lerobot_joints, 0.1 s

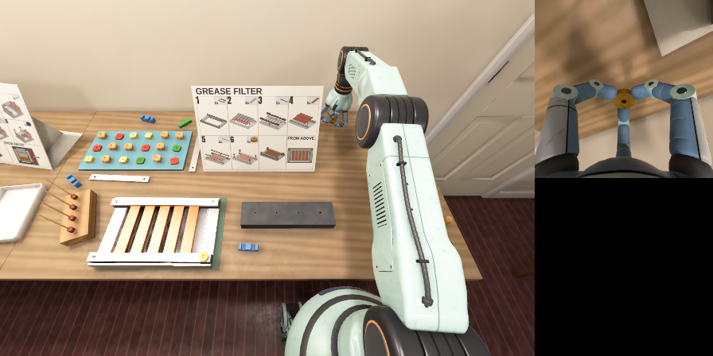R joints 4 67 36 0 73 -34, 701 -47 72, 0 0 -100, 86 51 0, 21, tips 0 -19 131, 16 9 131, -16 9 131. Torso joints 321. Base. Head 0 57. Camera 38 210 696, 54 0 -84, 0 -100 0
{"j1.pos": 3.8, "j2.pos": 67.3, "j3.pos": 36.1, "j4.pos": 0.1, "j5.pos": 72.6, "j6.pos": -34.5, "grip.pos": 15, "thumb_x.pos": 0.0, "thumb_y.pos": -18.7, "thumb_z.pos": 131.2, "index_x.pos": 16.4, "index_y.pos": 9.3, "index_z.pos": 131.2, "middle_x.pos": -16.3, "middle_y.pos": 8.9, "middle_z.pos": 130.9, "t1.pos": 321.2, "forward.pos": 0.0, "left.pos": 0.0, "turn_left.pos": 0.0, "pan.pos": 0.1, "tilt.pos": 57.4}

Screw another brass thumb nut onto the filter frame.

{"j1.pos": 4.5, "j2.pos": 64.1, "j3.pos": 42.1, "j4.pos": 0.1, "j5.pos": 70.3, "j6.pos": -38.7, "grip.pos": 5, "thumb_x.pos": 0.0, "thumb_y.pos": -12.7, "thumb_z.pos": 127.9, "index_x.pos": 7.5, "index_y.pos": 5.0, "index_z.pos": 126.1, "middle_x.pos": -7.5, "middle_y.pos": 4.0, "middle_z.pos": 125.1, "t1.pos": 321.2, "forward.pos": -0.1, "left.pos": 0.2, "turn_left.pos": 0.0, "pan.pos": 0.1, "tilt.pos": 57.4}
